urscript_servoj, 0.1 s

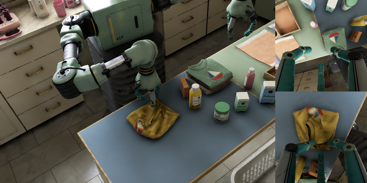R joints 90 24 -79 108 -130 125 51, 448 -69 921, 0 0 -100, -98 18 0, 42, tips 0 -29 147, 25 15 146, -25 14 146. L joints 130 57 -108 101 -111 127 -72, 439 343 1068, 0 0 -100, 34 -94 0, 60, tips 0 38 147, 33 -19 147, -33 -19 147. Torso joints 276. Base. Camera 1143 -354 1704, -68 23 -70, 43 89 -12
servoj([1.5723, 0.4213, -1.3802, 1.8820, -2.2733, 2.1788, 0.8818]) # right
rq_move(180) # right
set_thumb([0.000, -0.029, 0.147]) # right
set_index([0.025, 0.015, 0.146]) # right
set_middle([-0.025, 0.014, 0.146]) # right
servoj([2.2675, 0.9895, -1.8804, 1.7598, -1.9422, 2.2181, -1.2545]) # left
rq_move(148) # left
set_thumb([0.000, 0.038, 0.147]) # left
set_index([0.033, -0.019, 0.147]) # left
set_middle([-0.033, -0.019, 0.147]) # left
set_torso([0.276])
set_base([0.000, 0.000, 0.0000])

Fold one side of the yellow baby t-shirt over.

servoj([1.5552, 0.3990, -1.3850, 1.8641, -2.2906, 2.1717, 0.9147]) # right
rq_move(179) # right
set_index([0.025, 0.015, 0.147]) # right
set_middle([-0.026, 0.014, 0.146]) # right
rq_move(147) # left
